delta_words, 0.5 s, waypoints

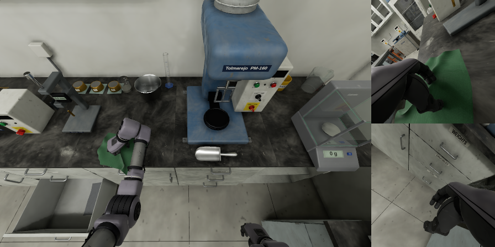R 270 812 -98, 0 90 -43, 0 43 90, 41, tips 15 19 124, 23 75 125, 5 75 125, -11 40 66, -27 38 59. L -351 735 311, 0 100 0, 96 -1 27, 48, tips 15 -15 124, 23 -78 125, 5 -78 125, -11 -40 66, -27 -38 59. Base. Head 0 57. Camera 1570, 0 84 54, 100 0 0

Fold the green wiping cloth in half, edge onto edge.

R near 1 open 1t500500501i500500500m500500500r500500500l500500500 L right 2 down 4 near 41 ccw 1 tipright 1 open 2t500500500i500499500m500497501r500501500l500500499 E501500
